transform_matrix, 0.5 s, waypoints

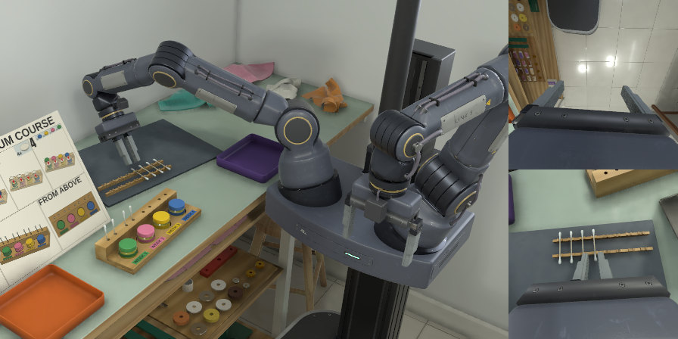R 241 -611 48, 6 60 -80, 99 -10 0, 17. L 396 203 264, 0 0 -100, 0 100 0, 110. Base. Camera 1292 570 977, -69 -50 -52, -61 79 5
right matrix: 0.082 0.995 0.061 0.241 0.797 -0.102 0.595 -0.611 0.598 0.000 -0.801 0.048; gripper: 0.017
left matrix: -1.000 0.000 -0.002 0.396 0.000 1.000 0.001 0.203 0.002 0.001 -1.000 0.264; gripper: 0.110
base: 0.000 0.000 0.000

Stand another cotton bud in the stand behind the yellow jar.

right matrix: 0.083 0.995 0.060 0.244 0.797 -0.102 0.595 -0.613 0.598 -0.001 -0.802 0.023
